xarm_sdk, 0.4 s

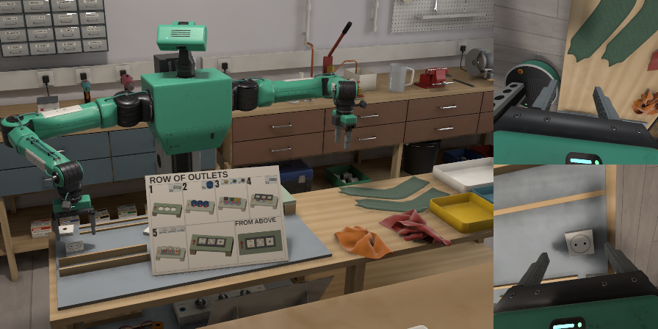R 480 -524 72, 0 -1 -100, -7 -100 1, 98. L 436 500 212, 1 -1 -100, 100 -8 1, 64. Base. Camera 2071 -631 942, -84 37 -39, 41 91 0
right.set_servo_cartesian([479.5, -524.2, 71.7, 179.7, 0.1, -4.1])
right.set_gripper_position(756)
left.set_servo_cartesian([436.4, 500.3, 212.3, 179.6, 0.5, 85.3])
left.set_gripper_position(494)
base.move(0.0, 0.0, 0.0)

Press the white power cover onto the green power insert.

right.set_servo_cartesian([478.2, -531.6, 51.8, 180.1, 0.1, -4.6])
right.set_gripper_position(522)
left.set_servo_cartesian([436.4, 500.3, 212.4, 179.6, 0.4, 85.3])
